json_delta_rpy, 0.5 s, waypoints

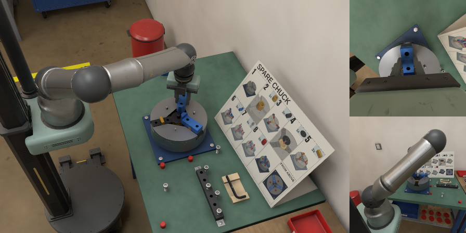R 477 -126 126, 0 0 -100, 86 -51 0, 30. Base. Camera 155 -968 1140, 21 59 -78, 95 -31 1

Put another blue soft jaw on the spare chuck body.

{"arm": {"position": {"x": 0.0, "y": 0.2, "z": -3.0}, "grip": 0.41}}
